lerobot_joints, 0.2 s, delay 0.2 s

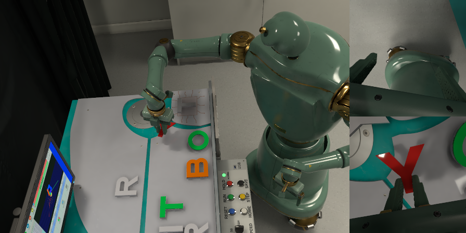R joints 104 55 -81 101 130 -119 60, 547 -301 870, 0 0 -100, -43 90 0, 18. L joints -4 14 -30 118 39 -115 71, 283 146 537, 0 0 -100, 0 -100 0, 110. Torso joints 175. Camera 1076 525 2056, -39 -53 -75, -71 69 -12
{"right_j1.pos": 103.8, "right_j2.pos": 55.5, "right_j3.pos": -81.3, "right_j4.pos": 100.7, "right_j5.pos": 129.7, "right_j6.pos": -119.0, "right_j7.pos": 59.6, "right_grip.pos": 16, "left_j1.pos": -3.8, "left_j2.pos": 13.8, "left_j3.pos": -29.9, "left_j4.pos": 118.2, "left_j5.pos": 39.4, "left_j6.pos": -115.0, "left_j7.pos": 70.9, "left_grip.pos": 100, "t1.pos": 175.4}

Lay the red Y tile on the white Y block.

{"right_j1.pos": 105.4, "right_j2.pos": 61.8, "right_j3.pos": -83.6, "right_j4.pos": 103.7, "right_j5.pos": 129.7, "right_j6.pos": -117.1, "right_j7.pos": 72.7, "right_grip.pos": 0, "left_j1.pos": -3.8, "left_j2.pos": 13.8, "left_j3.pos": -29.9, "left_j4.pos": 118.2, "left_j5.pos": 39.4, "left_j6.pos": -115.0, "left_j7.pos": 70.9, "left_grip.pos": 100, "t1.pos": 175.4}
